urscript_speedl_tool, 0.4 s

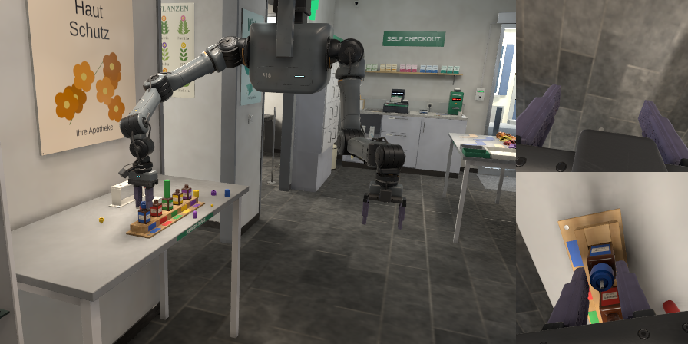R -398 489 1444, 0 100 0, -94 0 35, 33. L 399 448 1217, 0 100 0, -96 0 29, 94. Base. Camera 1473, 1 24 97, 100 -3 0

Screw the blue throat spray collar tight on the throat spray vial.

speedl(in_tool([0.000, -0.001, 0.000, -0.01, 0.01, -1.06]), a=5) # right
rq_move(254) # right
speedl(in_tool([0.000, 0.000, 0.000, 0.00, 0.00, 0.00]), a=5) # left
rq_move(0) # left
set_base([0.000, 0.000, 0.000])
